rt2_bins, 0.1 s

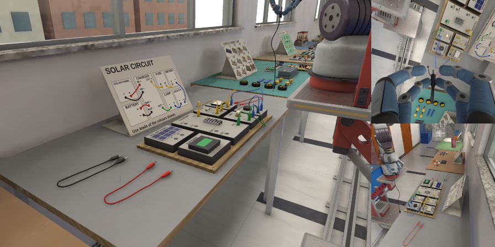R 447 -259 464, 5 8 -100, 93 35 8, 22, tips 18 -20 130, 18 18 128, -18 11 145, -18 -12 146. Base. Camera 132 953 451, 50 -78 -37, -84 -54 -1

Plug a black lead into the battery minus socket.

0 129 128 139 122 125 131 210 128 128 128 128 128 128 128 128 128 128 128 128 128 128 128
